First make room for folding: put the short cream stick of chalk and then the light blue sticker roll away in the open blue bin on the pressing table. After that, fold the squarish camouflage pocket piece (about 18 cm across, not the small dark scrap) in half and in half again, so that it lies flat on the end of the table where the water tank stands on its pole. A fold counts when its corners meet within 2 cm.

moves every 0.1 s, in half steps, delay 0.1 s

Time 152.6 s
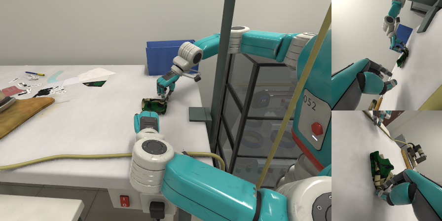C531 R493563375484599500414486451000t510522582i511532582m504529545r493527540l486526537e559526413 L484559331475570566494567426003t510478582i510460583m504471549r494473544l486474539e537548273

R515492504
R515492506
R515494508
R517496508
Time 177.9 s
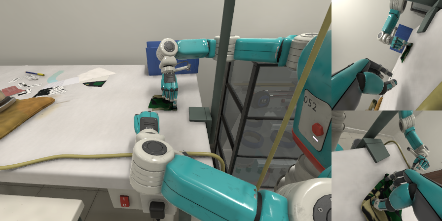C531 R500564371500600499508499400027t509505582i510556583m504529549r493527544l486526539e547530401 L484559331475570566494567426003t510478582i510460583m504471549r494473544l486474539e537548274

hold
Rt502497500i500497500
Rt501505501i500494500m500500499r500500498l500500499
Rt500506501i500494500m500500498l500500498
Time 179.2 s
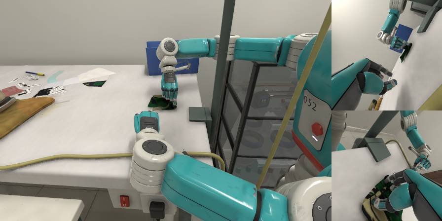C531 R500564372500600507508507401021t510508582i510549582m504529547r494526542l486526538e546529401 L484559331475570566494567426003t510478582i510460583m504471549r494473544l486474539e537548273

R503510495535500503500l501500501
R503510493531500502500t500501500
R503508493520500501500
R505506495510500501500t500501500i500503501
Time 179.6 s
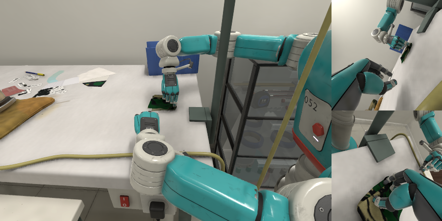C531 R500564370498597526508526404017t510509582i510544581m504529548r494526543l486526539e545526399 L484559331475570566494567426003t510478582i510460583m504471549r494473544l486474539e537548274

R505504495t500501500i500504501
R505504495t500502500i500504502
R507502493
hold
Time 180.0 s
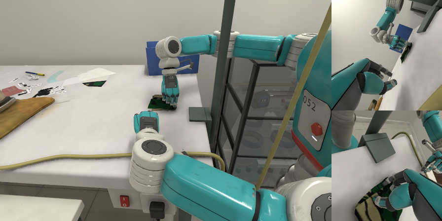C531 R500564369498596528508528404014t510511582i511541581m504529548r494526543l486526539e545526399 L484559331475570566494567426003t510478582i510460583m504471549r494473544l486474539e537548273

R506502497t500502500i499505501
hold
Rt500502500
Ri499505502
hold
Rt500501500
Rt500501500i500504501m500500501
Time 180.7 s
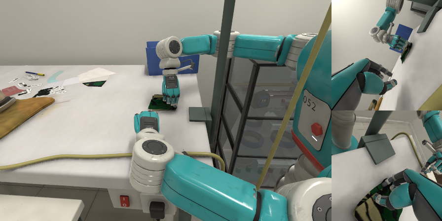C531 R500564368498596528508528404011t510513582i510540581m504529548r494526543l486526539e545526399 L484559331475570566494567426003t510478582i510460583m504471549r494473544l486474539e537548273

R504502501494502499500i500505501r500500501
R505502505484504498500t500502500
R503502508478504499500i499506502
R505504505476502499500i499506502
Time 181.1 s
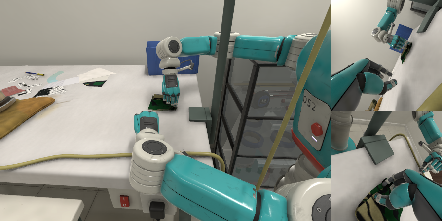C531 R500564369499598518506518402010t510515582i511541581m504529549r494526543l486526539e546528400 L484559331475570566494567426003t510478582i510460583m504471549r494473544l486474539e537548273

R505504505478502499500i499506502
R503504506480504499500i499507501
R505504505486502498500i499508501
R504504501i499509501
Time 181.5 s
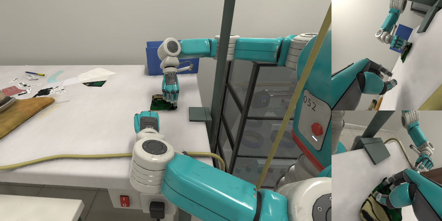C531 R501564370500600503505503400010t510517582i510544582m504529549r494526543l486526539e547530402 L484559331475570566494567426003t510478582i510460583m504471549r494473544l486474539e537548273

R502504500498500500500
Ri500507501
hold
Rt499499501i499507501
Rt499498501i499507501
R504504497504500499500
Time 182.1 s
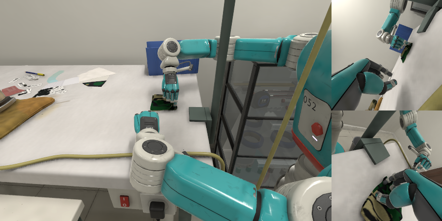C531 R500564370500600503505503400010t510517582i510546583m504529549r494526543l486526539e547530402 L484559331475570566494567426003t510478582i510460583m504471549r494473544l486474539e537548273

R504504497506500499500t499495500i500508500
R504504499504502499500t499495500
R505504503t499495500i499509501
R505502505500504500500t499494500i499511501
